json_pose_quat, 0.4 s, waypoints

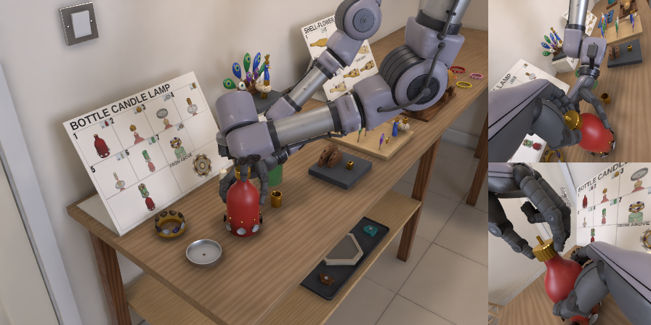R 382 43 90, 22 83 -51, 97 -26 1, 73, tips 15 5 125, 25 93 126, 5 94 125, -15 91 122, -37 90 109. L 385 47 174, -1 0 -100, 3 100 0, 35, tips 15 -21 124, 23 -72 125, 5 -71 125, -11 -41 61, -27 -38 54. Base. Camera 456 899 742, -7 -84 -54, -100 9 -1
{"right": {"position": [0.382, 0.043, 0.090], "rotation": [0.301, -0.687, -0.530, -0.396], "gripper": 0.073, "thumb": [0.015, 0.005, 0.125], "index": [0.025, 0.093, 0.126], "middle": [0.005, 0.094, 0.125], "ring": [-0.015, 0.091, 0.122], "little": [-0.037, 0.090, 0.109]}, "left": {"position": [0.385, 0.047, 0.174], "rotation": [0.003, -0.013, -1.000, -0.001], "gripper": 0.035, "thumb": [0.015, -0.021, 0.124], "index": [0.023, -0.072, 0.125], "middle": [0.005, -0.071, 0.125], "ring": [-0.011, -0.041, 0.061], "little": [-0.027, -0.038, 0.054]}, "base": [0.000, 0.000, 0.000]}

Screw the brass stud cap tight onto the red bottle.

{"right": {"position": [0.381, 0.043, 0.090], "rotation": [0.302, -0.688, -0.529, -0.395], "gripper": 0.058, "thumb": [0.017, 0.034, 0.122], "index": [0.026, 0.080, 0.127], "middle": [0.004, 0.082, 0.125], "ring": [-0.016, 0.086, 0.122]}, "left": {"position": [0.384, 0.046, 0.174], "rotation": [0.002, 0.367, -0.930, 0.001], "gripper": 0.032, "thumb": [0.015, -0.023, 0.124], "index": [0.023, -0.069, 0.125], "middle": [0.005, -0.068, 0.125], "ring": [-0.011, -0.040, 0.066], "little": [-0.027, -0.038, 0.059]}}
